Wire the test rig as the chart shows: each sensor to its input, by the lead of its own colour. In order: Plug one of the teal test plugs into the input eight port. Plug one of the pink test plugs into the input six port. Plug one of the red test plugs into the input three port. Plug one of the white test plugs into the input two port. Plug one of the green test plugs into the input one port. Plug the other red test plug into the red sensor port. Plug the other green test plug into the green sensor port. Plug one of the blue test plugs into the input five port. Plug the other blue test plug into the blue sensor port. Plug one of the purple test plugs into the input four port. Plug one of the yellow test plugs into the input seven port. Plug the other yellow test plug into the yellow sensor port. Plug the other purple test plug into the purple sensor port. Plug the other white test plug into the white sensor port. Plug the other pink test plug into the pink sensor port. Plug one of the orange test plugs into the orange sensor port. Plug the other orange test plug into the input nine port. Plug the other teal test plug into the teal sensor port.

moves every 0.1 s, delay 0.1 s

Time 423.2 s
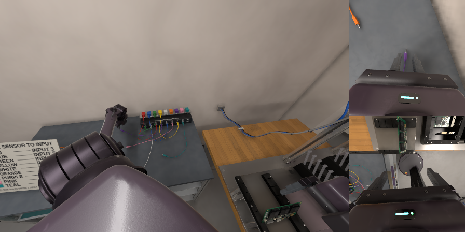C545 R575588252500600499525500403110e605507183 L391679396465593514536500593030e425608303 E542545

hold
hold
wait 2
L501499499
hold
hold
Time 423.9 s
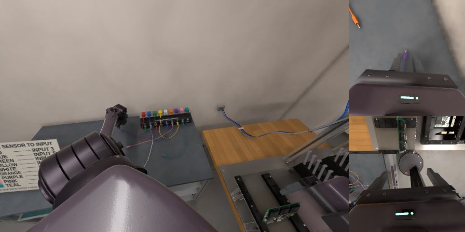C545 R575588252500600499525500403110e605507183 L391679397465593514536500593030e425608303 E542545

hold
L500500498
L501503497
L501507496500501500500
L500511496
L500514496500501501500
L502516497
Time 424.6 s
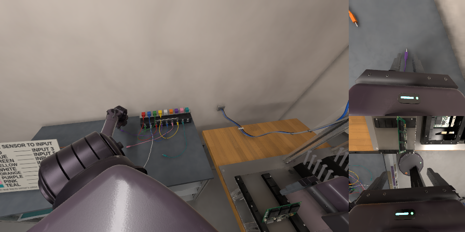C545 R575588252500600499525500403110e605507184 L392682396466593514537500593030e425608303 E542545

L502516497500501500500
L502513498
L501508499
L500504499
hold
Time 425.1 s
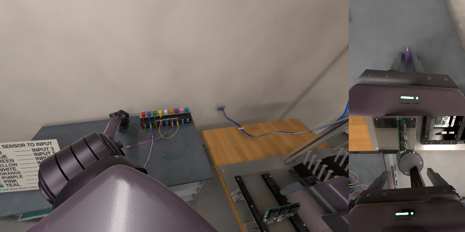C545 R575588252500600499525500403110e605507183 L392690395465593514538500592030e427608304 E542545

L501499498
L501499498500500500470
hold
hold
hold
